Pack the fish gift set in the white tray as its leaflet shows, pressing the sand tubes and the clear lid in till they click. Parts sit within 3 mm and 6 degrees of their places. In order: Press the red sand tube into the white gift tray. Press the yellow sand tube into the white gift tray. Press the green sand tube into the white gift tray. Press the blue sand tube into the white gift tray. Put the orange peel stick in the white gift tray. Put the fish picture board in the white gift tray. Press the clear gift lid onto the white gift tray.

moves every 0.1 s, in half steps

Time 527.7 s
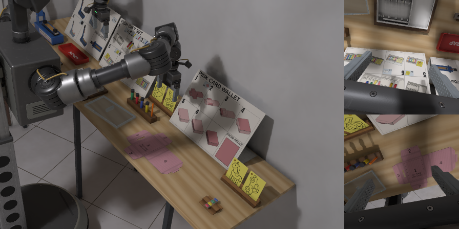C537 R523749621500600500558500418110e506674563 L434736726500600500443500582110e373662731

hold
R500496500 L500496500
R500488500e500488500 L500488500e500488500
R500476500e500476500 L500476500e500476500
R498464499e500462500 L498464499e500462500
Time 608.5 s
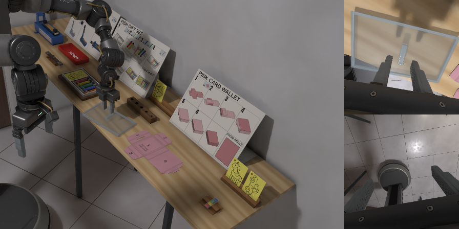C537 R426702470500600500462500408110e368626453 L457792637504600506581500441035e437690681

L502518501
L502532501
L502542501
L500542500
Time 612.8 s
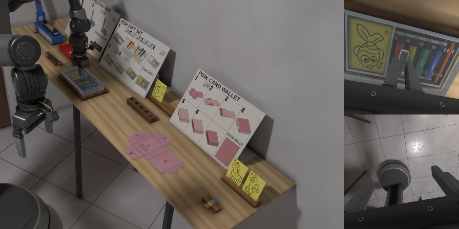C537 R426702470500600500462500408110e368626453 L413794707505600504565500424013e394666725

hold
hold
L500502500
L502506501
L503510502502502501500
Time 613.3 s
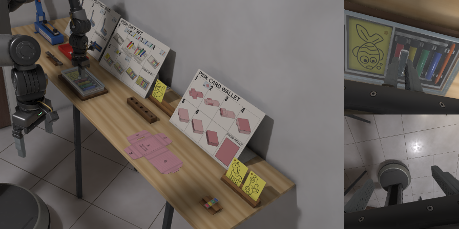C537 R426702470500600500462500408110e368626453 L413795707505600505565500424013e395667725

L502510501
L501508498
L500506500
L500506500
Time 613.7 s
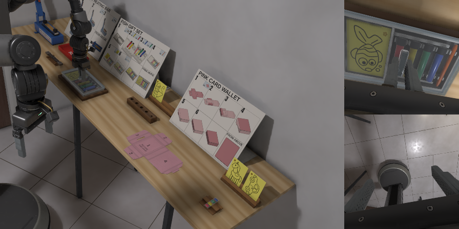C537 R426702470500600500462500408110e368626453 L413796707505600505564501423013e396668724

L500508500
L500510500
L502512501
L502516501
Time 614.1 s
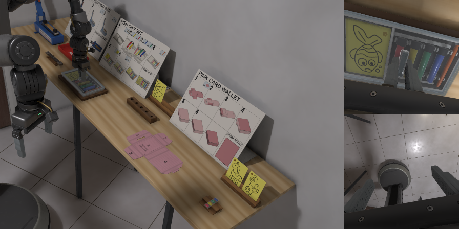C537 R425702469500600500462500408110e368626453 L413797707505600505564501423013e397669724

L502522501
L502524501
L502526501
hold
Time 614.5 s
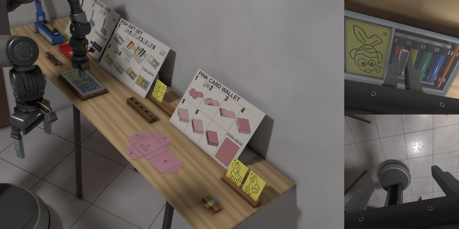C537 R425702469500600500462500408110e368626453 L413797707506600506564501423013e397670724

L502524501
L502518501
L500510500
L500504500
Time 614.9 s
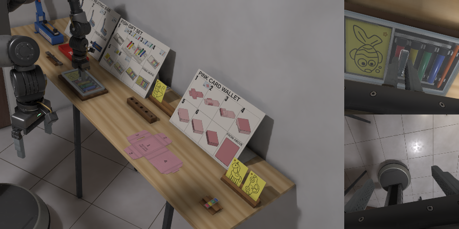C537 R425702469500600500462500408110e368626453 L413797707506600506564501423013e397670724

L502498501
L500492500
L500490500
hold
